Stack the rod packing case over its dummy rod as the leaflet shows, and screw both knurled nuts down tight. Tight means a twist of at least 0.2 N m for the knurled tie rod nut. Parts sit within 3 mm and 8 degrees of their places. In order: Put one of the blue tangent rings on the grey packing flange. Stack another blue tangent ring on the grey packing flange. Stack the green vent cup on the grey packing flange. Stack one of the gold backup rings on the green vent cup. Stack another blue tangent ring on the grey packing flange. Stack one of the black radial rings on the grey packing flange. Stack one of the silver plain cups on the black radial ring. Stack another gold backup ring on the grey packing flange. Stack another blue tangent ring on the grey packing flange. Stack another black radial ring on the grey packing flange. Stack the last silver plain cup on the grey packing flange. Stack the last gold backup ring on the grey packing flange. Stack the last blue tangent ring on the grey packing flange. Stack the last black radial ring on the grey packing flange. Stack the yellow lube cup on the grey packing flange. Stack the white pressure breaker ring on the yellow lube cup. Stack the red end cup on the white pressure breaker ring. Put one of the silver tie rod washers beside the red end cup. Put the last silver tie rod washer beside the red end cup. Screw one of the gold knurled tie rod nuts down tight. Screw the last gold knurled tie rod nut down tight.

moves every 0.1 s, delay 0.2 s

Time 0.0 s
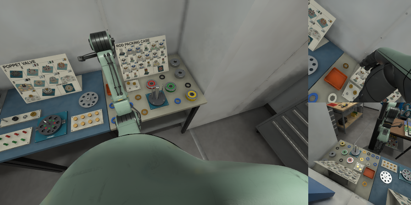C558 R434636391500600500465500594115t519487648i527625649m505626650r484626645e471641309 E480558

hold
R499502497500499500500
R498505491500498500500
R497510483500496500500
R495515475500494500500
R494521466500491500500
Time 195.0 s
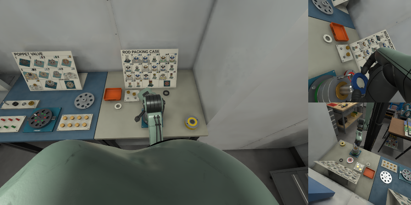C558 R493673353524595517447498585028t522524630i522588631m508554576r487552568e506668251 E534558

R500507500
hold
hold
hold
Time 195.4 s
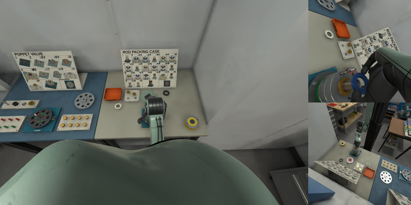C558 R495677354526595518446498584028t522524630i522588631m508554576r487552568e507668248 E534558

R499505500
R499510501500500501500
R502508502499500503500
R505503503497500505500
R505502503494500510500
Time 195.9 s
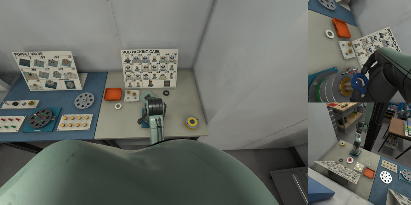C558 R495680354525595518446498584028t522524630i522588631m508554576r487552568e507668247 E534558

R504503503491500514500
R503504502490500516500
R503505502490500516500
R501506501493500510500
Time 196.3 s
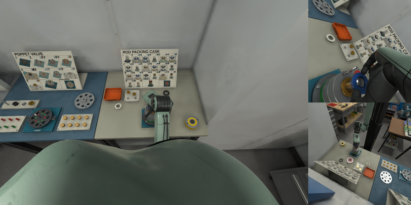C558 R496682355508599508446498584028t523524630i522588631m508554576r487552568e508667254 E534558

R499506500
R499504499
hold
hold
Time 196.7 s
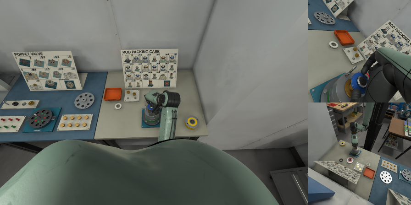C558 R495684355496600500447498585028t523524630i522588631m508554576r487552568e508667256 E534558

R500502500498500503500
R501503500496500506500
R502505500494500511500
R502508501491500515500
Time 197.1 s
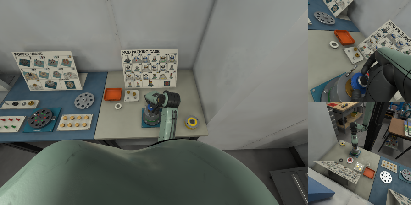C558 R495685355493600498447498585028t522524629i522588631m508554576r487552568e509667257 E534558

R502511501490500516500
R502512501491500515500
R501510500493500511500
R500508500496500506500
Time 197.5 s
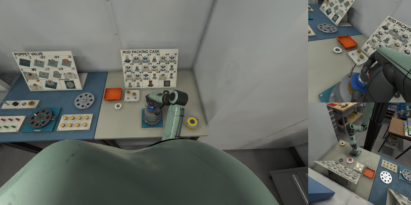C558 R495688355475596487447498585028t522524629i522588631m508554576r487552568e511666261 E534558

R499504500498501503500
hold
R499500500500500500500
hold
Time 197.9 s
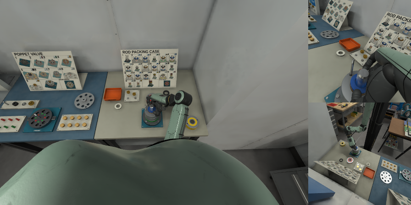C558 R495691354464591480448498585028t522524629i522588631m508554576r487552568e513666263 E534558

Rt500511497i502488496
Rt500504499i501496499
Rt500499500i500501500
hold
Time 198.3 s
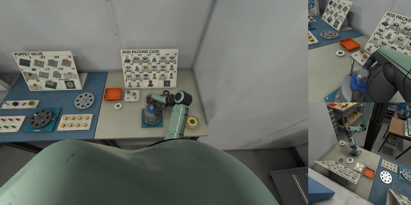C558 R495691354464591480447498585028t522524630i522588631m508554576r487552568e513666263 E534558

R500500500t500498500i500501500
Ri500502500
Rt499496503i499504503
Rt498494509i498504507m500499504r500499503
Rt496494512i498505511m500498508r500499506
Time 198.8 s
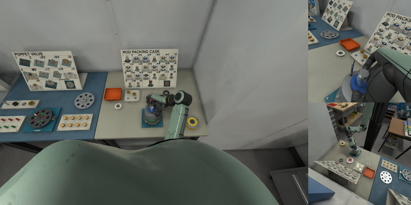C558 R495691354464591480447498585032t522521630i522591632m508554576r487552568e513666263 E534558

Rt498497509m500498509r500499506
Rt500498505i499504506m500499508r500499506
Rt502496502m500500505r500498505
Rt499496501m500500503r500498505
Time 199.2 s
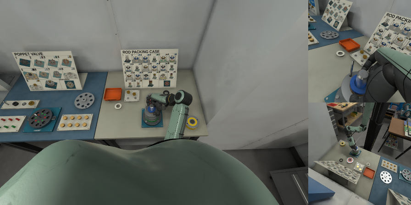C558 R495690355464591480447498585037t520518641i520597643m508552586r487550575e513666264 E534558

Rt496496501m500500502
Rt496497500
Rt496497500
Rm500501501
R500503498t496496500
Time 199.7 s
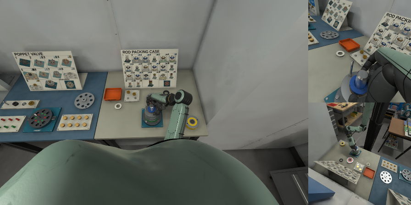C558 R495690355464591480447498585039t521518642i519598644m508552589r487548579e513666264 E534558

R499502498i500500499
R499500498502500497500t495496499
R499496498504499493500
R498491498507499488500
R497486498510500485500t501499501
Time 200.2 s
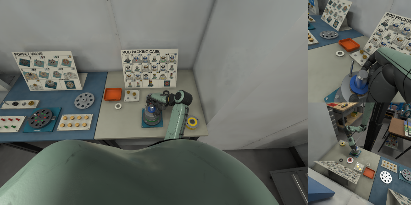C558 R495690354467592481448499585041t518515641i519598643m508553590r487548579e512666263 E534558

R497479498511500484500t503500502i500500501m499499500
R497473500510499484500t503502499i500498497
R503469509507498488500t503505494i501496494
R510470520504498494500t501506499i501495500m501500499r500500499
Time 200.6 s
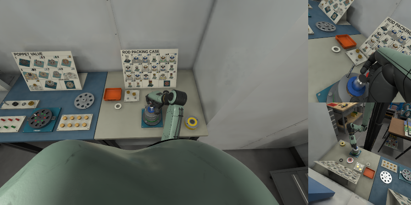C558 R495684355485599493447498585043t517514642i519598644m508553590r487548579e510667260 E534558

R516480530501498497500t500501498i500500498m501500500r500500501
R520492536500497499500t500501499i500499499r500500501
R521509539500496499500t501507498i501493497m500500498r500500498
R521524540500497499500t501500498i500500498m500501500r499500500
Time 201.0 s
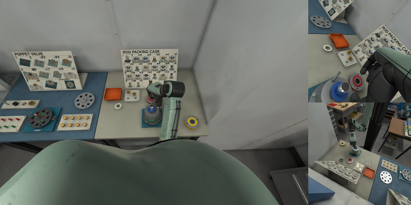C558 R500672363497600500445498583035t520519639i520594641m508552589r487548579e511664270 E534558

R519534538501497499500t500501500i500499500m500500499r500500499
R518539537501497499500t500504499i500496499m500500497r500501498
R517540534501497499500t500498500i500501500m500500501r500500501
R516538532502497499500t500501499i500499499m500500499r500500499
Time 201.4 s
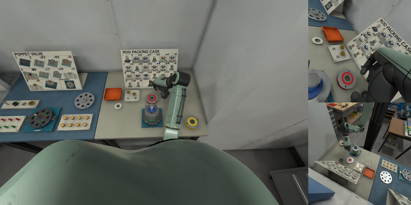C558 R510683382498600499439500580032t520521637i520592638m508553589r486548579e517658286 E534558

R515535530502497499500t500495499i499505499m500500501
R514532528502498499500t500497498i500503498m500500501r500500501
R513530526502498499500
R511529524501498499500
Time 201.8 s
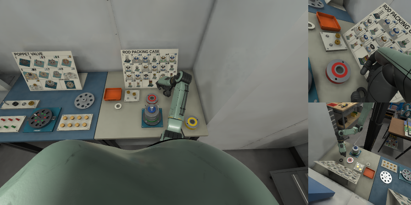C558 R516699397499600499436500576033t520521636i521592637m508553588r486549578e520652296 E534558

R510527522501498499500
R509522518
R507515513
R504509507
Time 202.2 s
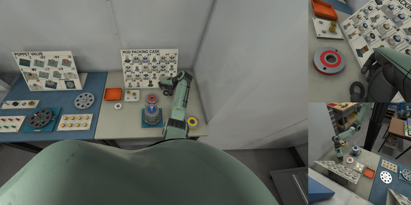C558 R521712407500600499433501574035t520519635i521594636m508553589r486549580e524644307 E534558

R502503502501499500500
hold
hold
R500502500
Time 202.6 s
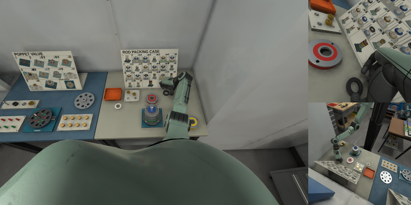C558 R523715410500600499432500574035t520519635i521594636m508553589r486549580e525641309 E534558

R499507500
R499512500
R500514499
R500513499
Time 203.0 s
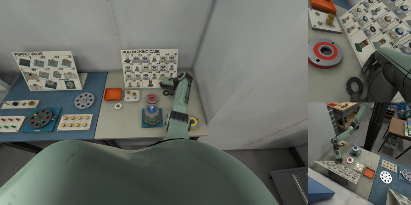C558 R523717410500600500432500574035t520519635i521594636m508553589r486549580e525641310 E534558

R500511499
R500508499
hold
Ri500500501
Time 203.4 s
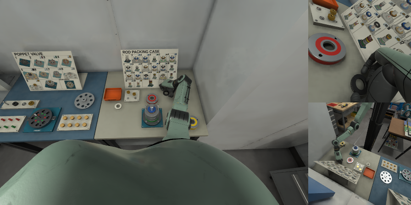C558 R523722410499600500432500574035t520519634i521593636m508553589r486549580e526640311 E534558

Rt501504495i501496495
Rt502506495i502494495
Ri501495496
Rt501502499i500500499
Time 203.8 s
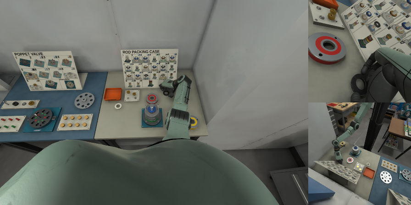C558 R523722410500600500432500574032t521521632i521591633m508553589r486549580e526640311 E534558

R500499500t499503501i500496499m500500499r500500499
Rt499508500i501489497m500500496r500500496
Rt500514499i502485496
Rt501514498m500500496r500500496
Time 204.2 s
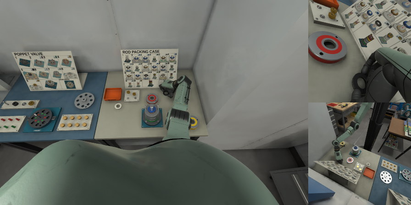C558 R523723409500600500432500574028t521524630i522589631m508553589r486549579e526639312 E534558

R500499500t502515493i502486494m500500496r500500497
R500496499t502515493m500500496r500500497
R501491499m500500496r500501497
R501486500m500500496r500501497
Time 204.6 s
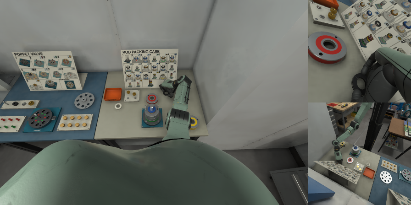C558 R523722409500600500432500574027t522524631i522588631m508553583r486549574e526640311 E534558

R500484500
R500484500m500500497r500501497
R500487500
Rt500515495m500501498r500501498
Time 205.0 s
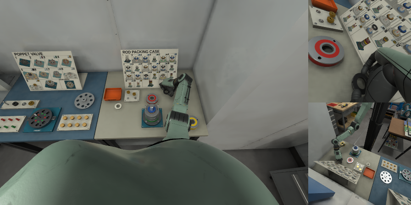C558 R523717409500600500432500574027t522524630i522588630m508553579r486550571e525642309 E534558

hold
Ri502486495m500501499r500501499
hold
R499497498501501499500
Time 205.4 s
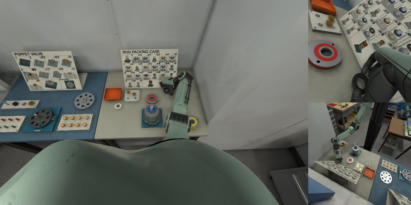C558 R523714409500600500432500574028t522524630i522588630m508554576r486551568e525642309 E534558

R497493494
R493488488501501498500
R490482484502501498500
R489480481502502498500
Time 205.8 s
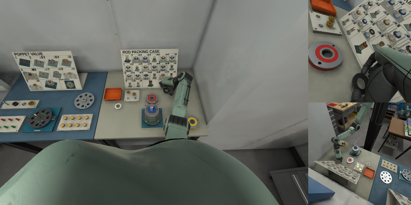C558 R522711407502600501433500575028t522524630i522588631m508554576r486551568e523647303 E534558

R488478478501502497500
R487477476501502497500
R486475476502502497500
R485473474502502497500
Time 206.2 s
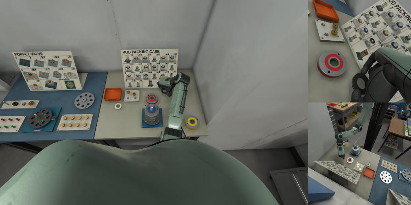C558 R517702399505600504435500576028t522524630i522588631m508554576r486551568e519653295 E534558

R484469471502503496500
R483466468502503496500
R481463466502503495500
R480464464502503495500
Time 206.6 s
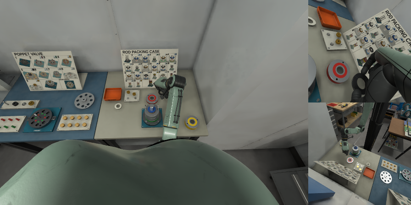C558 R511689387511599509439500579028t522524630i522588631m508554576r486551568e514660282 E534558

R478469460502503495500
R478478459502503495500
R477490459502503495500
R479502463502503495500
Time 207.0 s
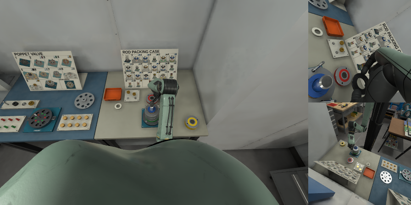C558 R502674368520597513443500582028t522524630i522588631m508554576r486551568e508665267 E534558

R484509471501503496500
R489511480500502498500
R494509490
R498507496
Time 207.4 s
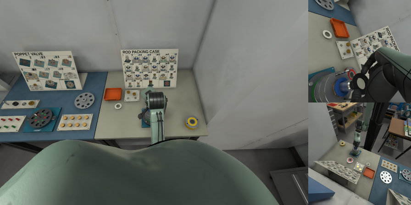C558 R495675356526595515447501585028t522524630i522588631m508554576r486551568e506667255 E534558

hold
hold
hold
R500505500
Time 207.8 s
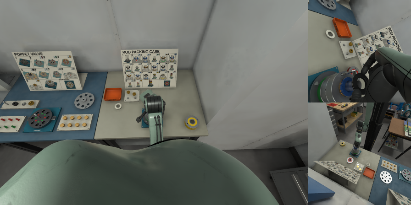C558 R494678354526595515447501585028t522524630i522588631m508554576r486551568e506668250 E534558

R500510501
R503508502499500503500
R506503503497500506500
R505502503494500510500
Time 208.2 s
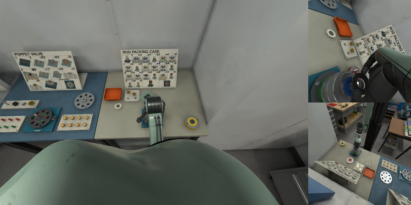C558 R495681354525596514447501585028t522524630i522588631m508554576r486551568e507668249 E534558

R504503503492500513500
R503503502491500516500
R503505502490500516500
R502506501493500510500
